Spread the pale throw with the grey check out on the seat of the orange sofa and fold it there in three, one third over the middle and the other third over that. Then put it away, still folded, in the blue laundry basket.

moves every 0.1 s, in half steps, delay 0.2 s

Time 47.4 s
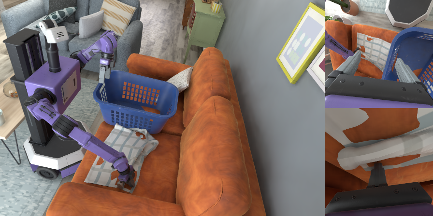C540 R512797405543589486533500594000e420695416 L448686504497595469510531595094e430664598

hold
R497500502
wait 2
R498492504499500498540
R499488503499500498540
R501492502499500498540
R501504502500500500516
R498514501
R497516502
R496512501
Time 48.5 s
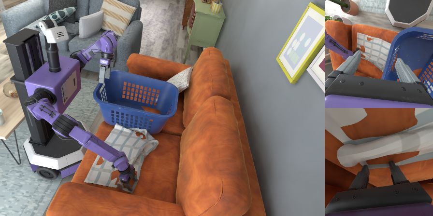C540 R513796406543589485533500594055e420695416 L448686504497595469510531595094e430664598

hold
hold
R496512501498500501492
hold
R494512499497500502492
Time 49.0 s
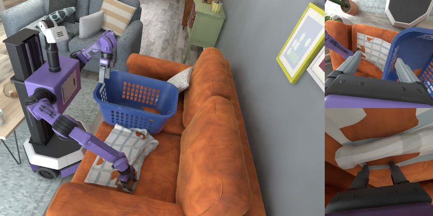C540 R513797406543589486533499594055e420696416 L448686504497595469510531594094e430664598

R495512496498500501492
R495512496498500501492
R494512494498500501492
R494512494497502502492
R495512492497502502492
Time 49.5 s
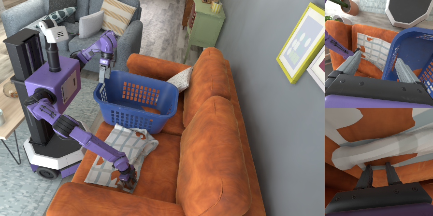C540 R513797407544589487532498595037e421696416 L448686505497595469510531594094e430664598

R495512492497500502492
R495512492497500502492
R495512492496500501492
R495512492496502501492
R495512492496500501493
